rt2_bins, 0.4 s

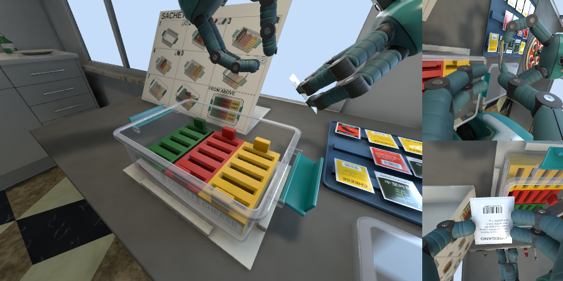R 455 -52 132, 12 65 -75, -97 23 4, 39, tips 0 -28 129, 12 28 131, -12 28 131. L 453 23 183, -11 -72 -68, -10 -68 73, 12, tips 0 15 145, 12 -14 147, -12 -14 146. Base. Head 15 35. Camera 193 23 209, 79 21 -58, 26 -97 0

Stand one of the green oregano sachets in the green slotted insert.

0 126 132 132 132 121 140 207 128 128 128 128 128 128 128 128 128 131 111 123 128 128 128 231 128 128 128 128 128 128 128 128 128 128 128 128 128 128
